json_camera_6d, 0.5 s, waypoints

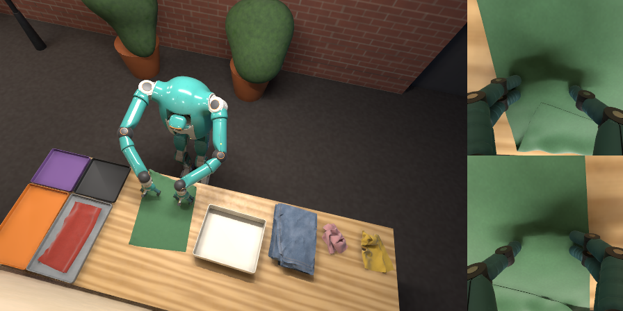R -551 255 1730, -7 53 85, -97 -22 6, 66, tips 0 -42 145, 12 41 146, -12 42 147. L -331 304 1717, -6 53 84, -97 -22 7, 66, tips 0 42 145, 12 -40 147, -12 -42 147. Base. Camera 2483, 5 -48 -87
{"right": {"position": [-0.551, 0.255, 1.730], "rotation": [-0.220, 0.819, -0.530, -0.973, -0.223, 0.060], "gripper": 0.066, "thumb": [0.000, -0.042, 0.145], "index": [0.012, 0.041, 0.146], "middle": [-0.012, 0.042, 0.147]}, "left": {"position": [-0.331, 0.304, 1.717], "rotation": [-0.224, 0.817, -0.531, -0.973, -0.220, 0.073], "gripper": 0.066, "thumb": [0.000, 0.042, 0.145], "index": [0.012, -0.040, 0.147], "middle": [-0.012, -0.042, 0.147]}, "base": [0.000, 0.000, 0.000]}

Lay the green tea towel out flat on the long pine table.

{"right": {"position": [-0.546, 0.227, 1.749], "rotation": [-0.222, 0.820, -0.528, -0.973, -0.222, 0.065], "gripper": 0.067, "thumb": [0.000, -0.042, 0.145], "index": [0.012, 0.041, 0.147], "middle": [-0.012, 0.042, 0.148]}, "left": {"position": [-0.326, 0.276, 1.735], "rotation": [-0.225, 0.821, -0.525, -0.972, -0.225, 0.064], "gripper": 0.066, "thumb": [0.000, 0.042, 0.145], "index": [0.012, -0.041, 0.147], "middle": [-0.012, -0.041, 0.147]}, "base": [0.000, 0.000, 0.000]}
